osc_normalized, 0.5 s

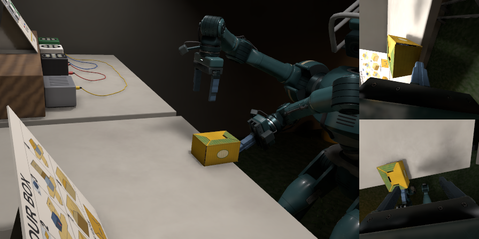R 554 -148 179, 2 0 -100, 1 -100 0, 100. L 465 -36 17, 85 1 -53, -53 0 -85, 0. Base. Camera 1059 760 474, -40 -85 -36, -92 39 9

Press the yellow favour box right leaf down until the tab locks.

[-0.055, 0.193, -0.088, 0.002, -0.114, 0.014, -0.08, 0.000, 0.000, 0.000, 0.000, 0.000, 0.000, 1.00, 0.000, 0.000, 0.000]
